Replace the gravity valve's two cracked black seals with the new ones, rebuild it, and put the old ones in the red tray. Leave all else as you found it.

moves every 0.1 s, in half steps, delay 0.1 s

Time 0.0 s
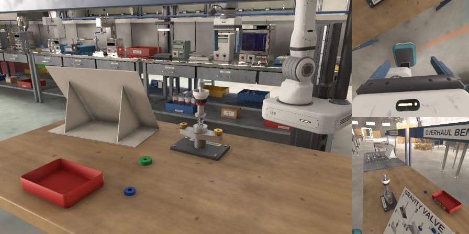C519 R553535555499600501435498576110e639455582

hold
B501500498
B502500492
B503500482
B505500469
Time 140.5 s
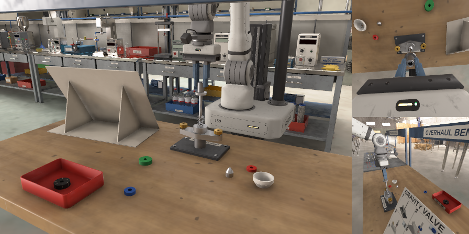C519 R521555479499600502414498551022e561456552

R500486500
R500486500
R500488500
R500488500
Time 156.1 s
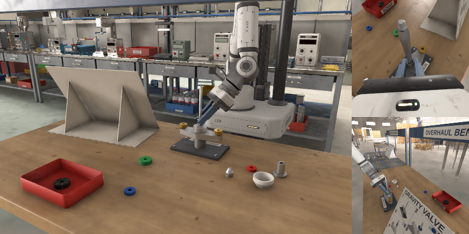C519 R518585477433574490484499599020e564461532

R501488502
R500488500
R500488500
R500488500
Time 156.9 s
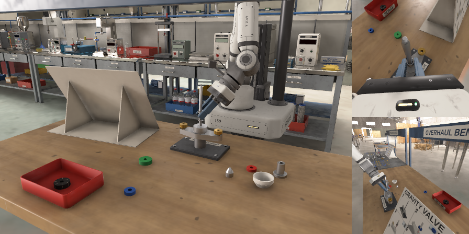C519 R518581477433574490484499599020e565459537

R500486500
R498488501
R498488501
R500488500
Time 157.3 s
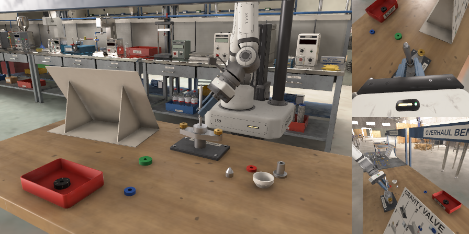C519 R518578478433574490484499599020e565458539

R500486500
R500486500
R500488500
R500488500
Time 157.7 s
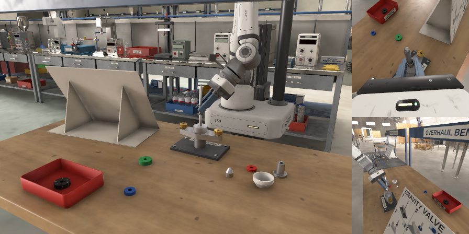C519 R518575478433574490484499599020e565458542

R500488500
R500488500
R500488500
R500488500
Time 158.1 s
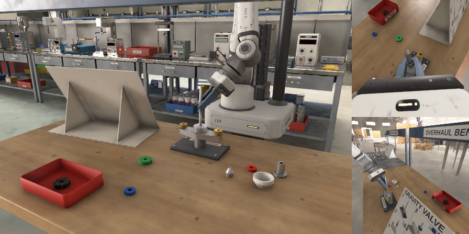C519 R518573478433574490484499599020e566457544

R500488500
R500486500
R500486500
R500488500
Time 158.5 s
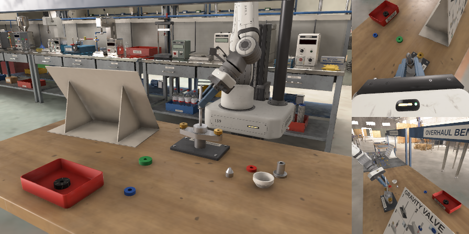C519 R518570477433574490484499599020e566457546

R500488500
R500488500
R500488500
R500488500
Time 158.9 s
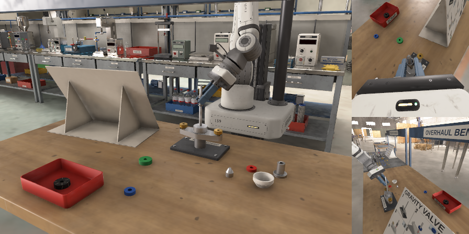C519 R518568478433574490484499599020e566456549

R500488500
R500486500
R500486500
R500488500
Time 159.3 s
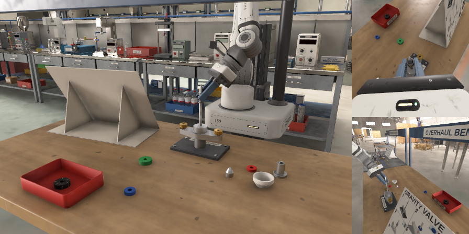C519 R518565477433574490484499599020e567456551

R500488500
R500488500
R500486500
R500486500
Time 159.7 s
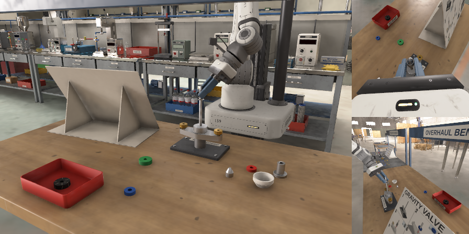C519 R518563478433574490484499599020e567456553

R500488500
R500488500
R500488500
R498488501
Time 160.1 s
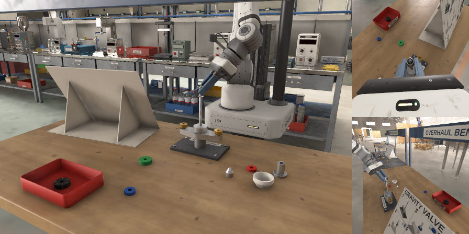C519 R518560477433574490484499599020e567456555

R498488501
R500486500
R502486499
R500488500
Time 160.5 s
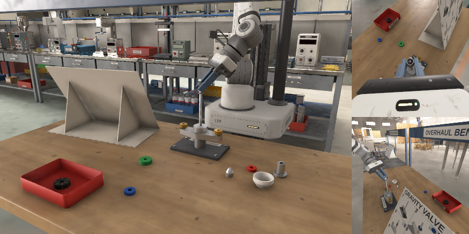C519 R518558478433574490484499599020e567455557

R500488500
R500488500
R500488500
R500488500
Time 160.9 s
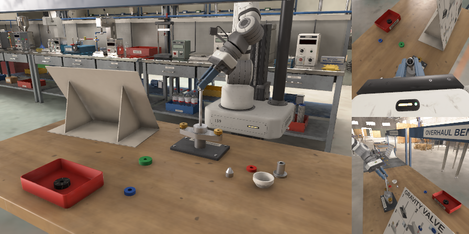C519 R518555477433574490484499599020e568455559

R500486500
R500486500
R500488500
R500488500
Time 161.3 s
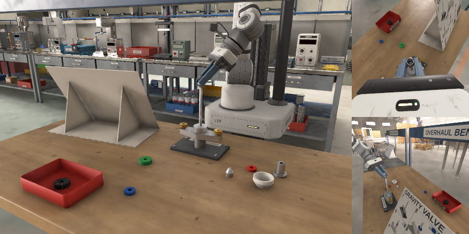C519 R518552477433574490484499599020e568455561

R500488500
R500488500
R500488500
R500488500
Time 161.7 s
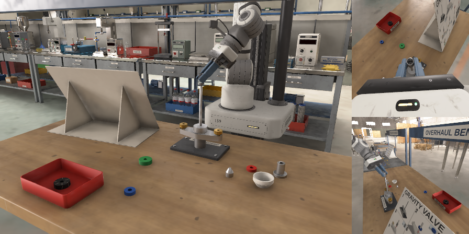C519 R518550477433574490484499599020e568455562

R500488500
R500490500
R500492500
R500494500
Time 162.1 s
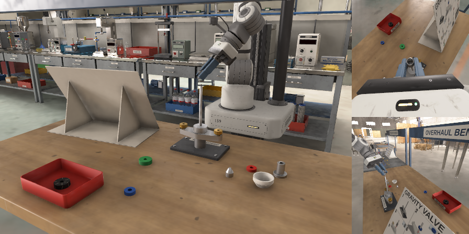C519 R518548477433574490484499599020e568455564

hold
hold
hold
R512500492
R525500483
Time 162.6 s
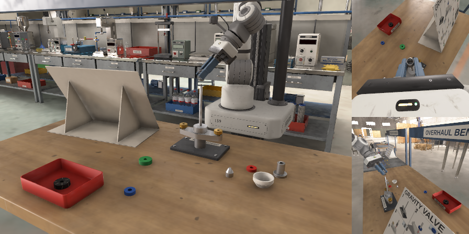C519 R518547477433574490484499599020e568455564

R541498472
R554498462
R564498456
R569498452
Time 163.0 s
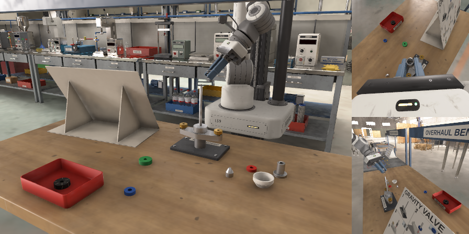C519 R526547472433573490484499599020e568455560

R572502450
R574510452
R566528455
R554548462
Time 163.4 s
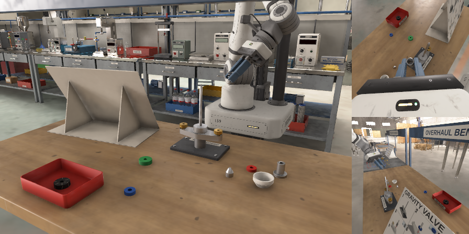C519 R541548462433573490484499599020e570456549

R536568475
R520580486
R507588495
R503590501
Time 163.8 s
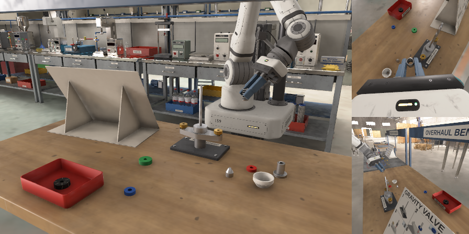C519 R550561457433573490485499599020e574460536

R501588502
R500586500
R500584500
R500580500
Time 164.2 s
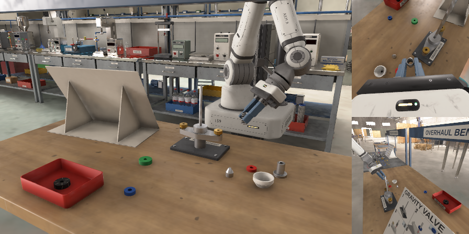C519 R550579456433573490484499599020e577465523

R503570501
R501562502
R501554502
R500548500
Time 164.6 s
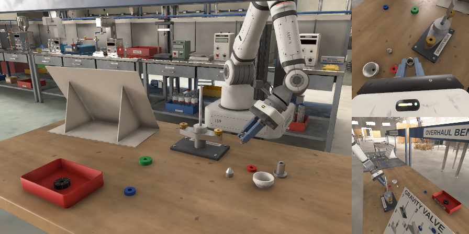C519 R550593456433573490484499599020e580471512

R500540500
R500534500
R498526501
R500518500
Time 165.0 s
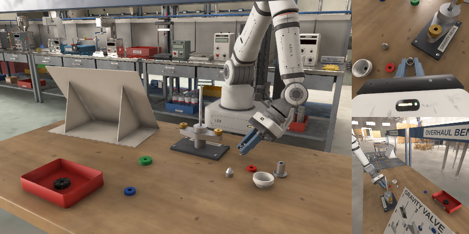C519 R550603456433573490484499599020e581476505

R500508500
hold
R500500500
hold
hold
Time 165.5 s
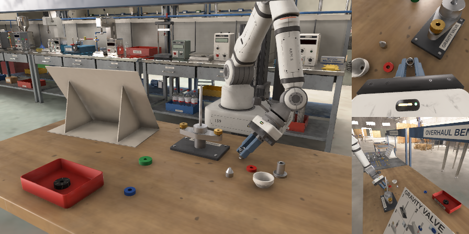C519 R550606456433574490484499599020e582478503

hold
R500502500
hold
R500502500
R500502500
R500504500
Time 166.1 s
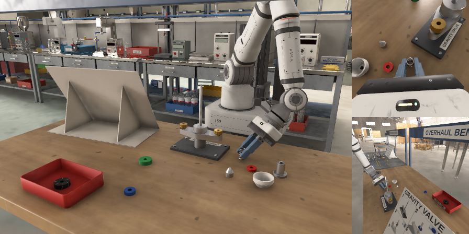C519 R550607456433574490484499599020e582478503

hold
R500502500
R501502502
hold
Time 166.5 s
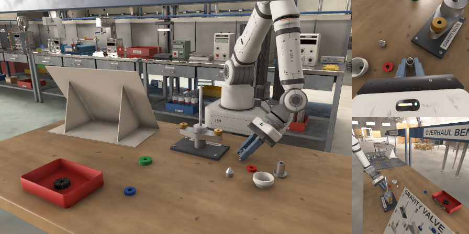C519 R550607456433574490484499599020e582478502

R500502500
R500502500
R500502500
R500502500
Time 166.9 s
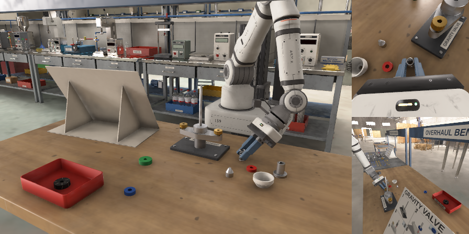C519 R550608456433574490484499599020e582479502

R500502500
R500500500
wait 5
R500500500500500500516
hold
hold
hold
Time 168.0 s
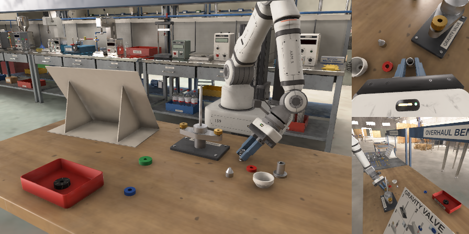C519 R550608456433573490484499599028e582479502

hold
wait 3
R504492502
R508484502
R514476503
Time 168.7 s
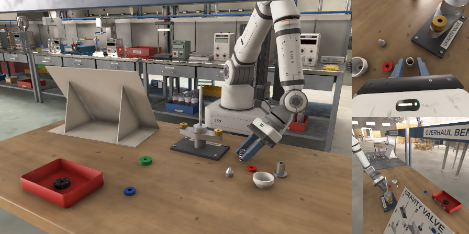C519 R551608456433573490484499599036e582478502

R517470503499502498500
R516464506497508495500
R513462508494516492500
R507468507493524486500
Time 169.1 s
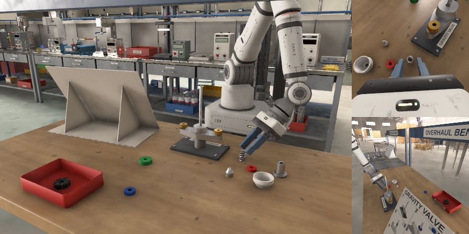C519 R554602457434574491487501599036e582475507

R502476506491530484500
R499480506490530482500
R497484507490530482500
R497486507490530482500
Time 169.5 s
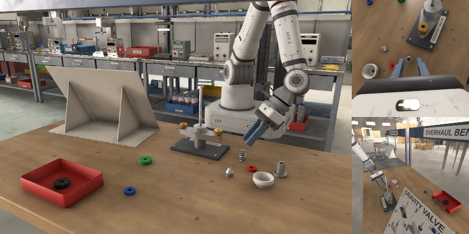C519 R555596459441581498506507600036e579470513

R495488506493530483500
R495488503493530483500
R495488503490530482500
R496488505490530482500
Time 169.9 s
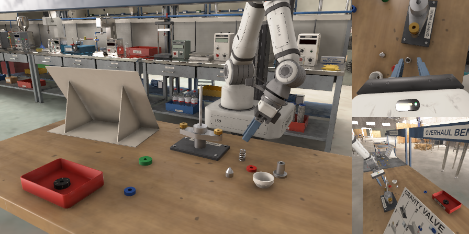C519 R554593460452588505529511595036e575468516

R496488505490530482500
R495488503491530484500
R495488503491530484500
R495486503490530482500
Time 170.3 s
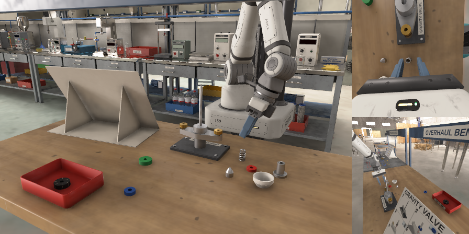C519 R553591460465593508550512586036e571466520

R495488503490530482500
R495488503491530484500
R494488502491530484500
R492488503491530484500
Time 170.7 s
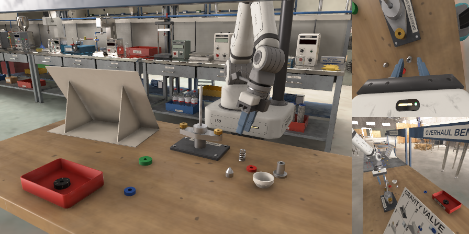C519 R552588461479597507569510572036e567464524

R491488504491530484500
R490490507491532484500
R487490506491532484500
R482492510493532486500
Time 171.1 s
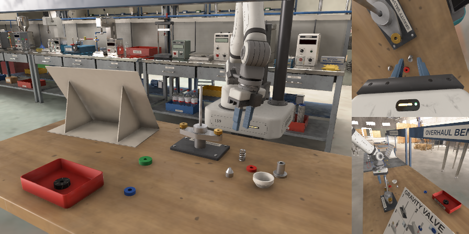C519 R550586462492600505584505554036e564462528

R476494511492532488500
R470498516495530493500
R464502518498528497500
R461506517499524498500
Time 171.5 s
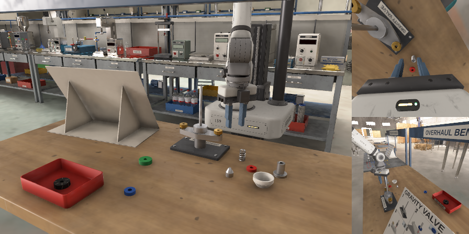C519 R546585464501600500594499533036e561461531

R464506518500520500500
R473504514500514500500
R482504510500510500500
R489502505
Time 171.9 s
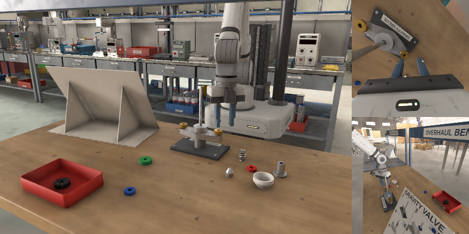C519 R538586467502600500598498519036e558461532

hold
hold
hold
R498502501
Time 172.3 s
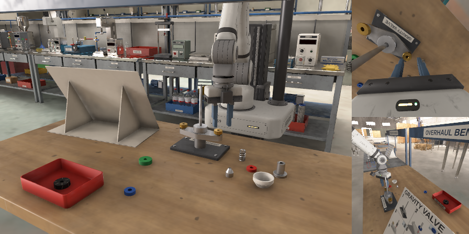C519 R537586468502600500599498516036e558461532

R494506502
R491510504
R489514505
R492516506
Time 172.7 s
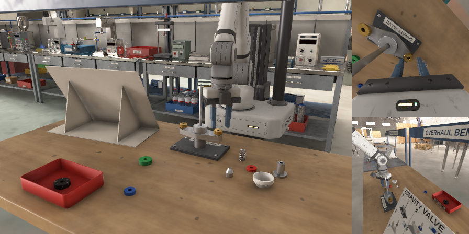C519 R535587468502600500599498517036e557461532

R493518505
R497516502
R498514501
R500512500
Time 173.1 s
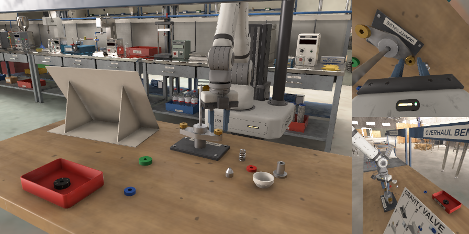C519 R534591469502600500599498517036e556462530

R500508500
R500504500
hold
hold
R500500500500500500464
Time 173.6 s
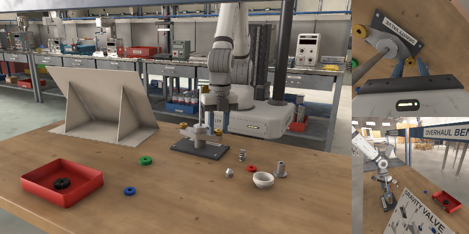C519 R534593469502600500599498517036e555463528

hold
hold
hold
hold
hold
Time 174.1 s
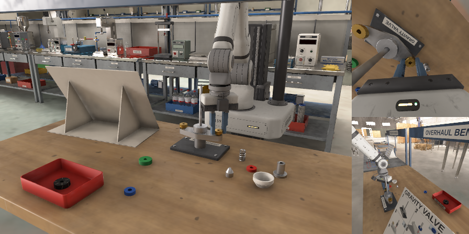C519 R534593469502600500599498517026e555463528

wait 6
R500498500500482500500
R500498500500458500500
R500498500500432500500
R500498500500414500500
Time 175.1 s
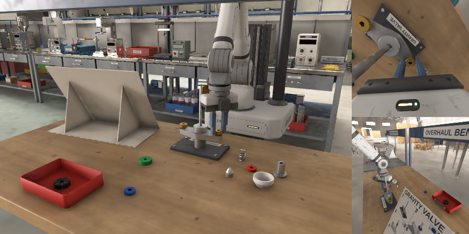C519 R534593469502600500593498536026e555463528

R500498500500406500500
R500498500500404500500
R500498500500404500500
R500498500500404500500
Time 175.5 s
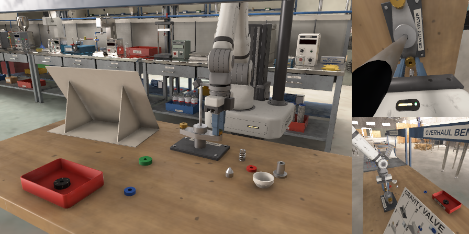C519 R535593469501600501550498586026e555463528

R499498498500404500500
R499498498500406500500
R499498498500422500500
R499498498500444500500
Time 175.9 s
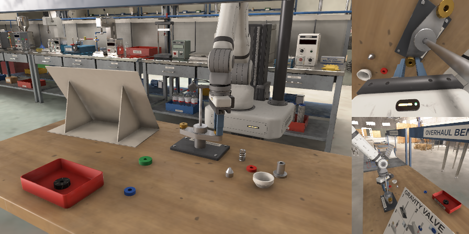C519 R535593470500600502485498599026e555463528

R499498498500470500500
hold
hold
hold
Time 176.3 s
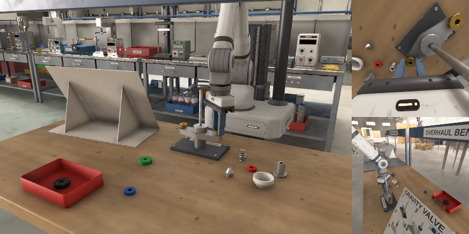C519 R535593470500600502466498594026e555463528

hold
hold
hold
R499498498500500500515
R499498498500500500509
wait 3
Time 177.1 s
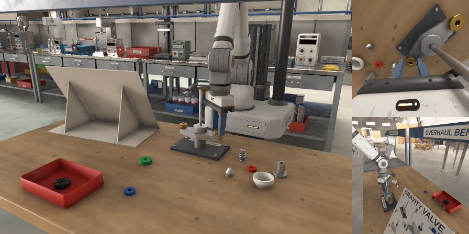C519 R535592470500600501466499594035e555463528

hold
R501500502500520500500
R501500502500544500500
R500500500500568500500
R500500500500584500500
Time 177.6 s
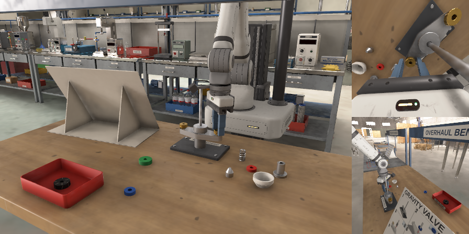C519 R535592470500600502480499598035e555463528

R500500500500594500500
R501500502500596500500
R500500500500596500500
R500500500500596500500
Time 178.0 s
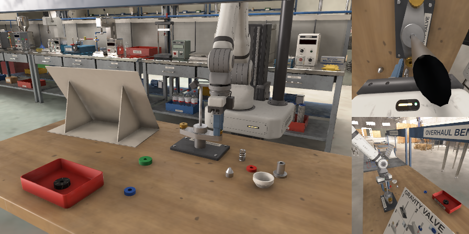C519 R535592469501600501544498590035e555463528

R500500500500596500500
R501500502500594500500
R500500500500578500500
R500500500500556500500
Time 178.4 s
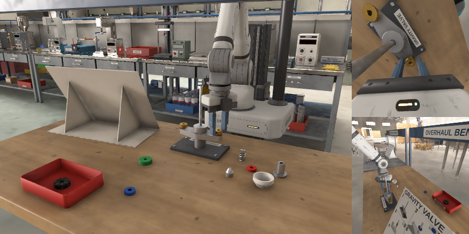C519 R534593469502600500591498542035e555463528

R500500500500530500500
hold
hold
R500498500500500500465
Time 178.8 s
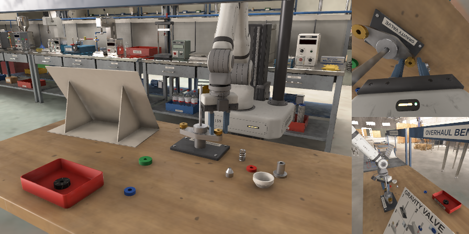C519 R534593469502600500599498516035e555463528

hold
hold
hold
hold
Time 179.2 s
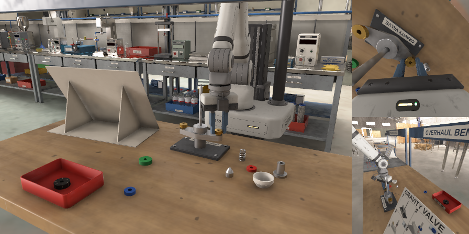C519 R534592469502600500599498516027e555463528

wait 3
R500500500500480500500
R500500500500458500500
R500500500500432500500
R500500500500414500500
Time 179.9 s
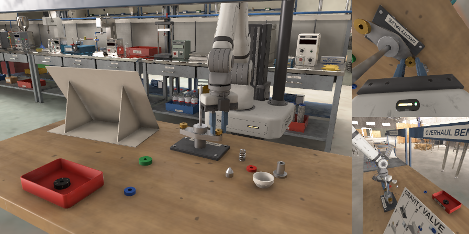C519 R534592469502600500595498530027e555463528

R500500500500406500500
R500500500500404500500
R500500500500404500500
R500498500500404500500
